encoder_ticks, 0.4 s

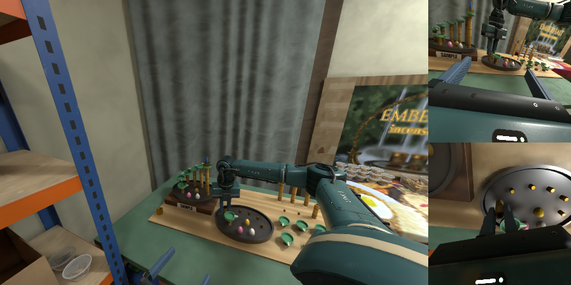R joints 77 67 -83 93 -95 86 -118, 464 -398 68, 0 0 -100, -59 -81 0, 17. L joints 28 22 -73 112 154 7 59, 344 -156 111, 33 -94 7, -94 -34 0, 110. Torso joints 355. Base. Head -38 18. Camera 103 -57 527, 75 -58 -31, -61 -79 0
2929,2813,1101,3104,963,3021,700,17,2369,2299,1213,3320,3801,2130,2720,110,355,0,0,2048,1617,2252

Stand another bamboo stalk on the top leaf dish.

2924,2812,1100,3102,961,3015,700,14,2370,2299,1213,3320,3802,2130,2720,110,355,0,0,2048,1617,2252
